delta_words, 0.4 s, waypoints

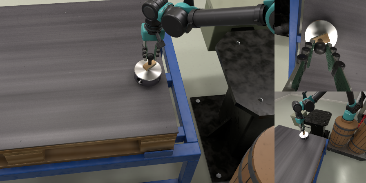R 99 1152 1038, 0 100 0, -99 0 -13, 28. Camera 1439, 3 80 60, 100 -4 0

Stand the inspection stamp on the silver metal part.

R left 2 near 1 tipaway 0 close 6
